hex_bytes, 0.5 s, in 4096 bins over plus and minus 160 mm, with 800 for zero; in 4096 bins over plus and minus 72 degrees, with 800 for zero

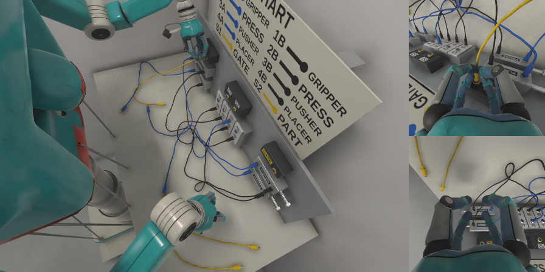R 67 604 85, 40 90 18, 29 -31 91, 30, tips 0 -22 123, 22 0 123, 0 22 123, -22 0 123. L 23 541 620, 30 86 -40, -89 41 22, 8, tips 0 6 121, 8 0 122, 0 -15 123, -14 0 123. Base. Camera 764, 8 88 47, 100 -9 0

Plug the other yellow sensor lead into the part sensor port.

800800800800800800C278008008008008008008008008008008008007B87AF808800800800FFF800800800800800800800800800800800800800800800
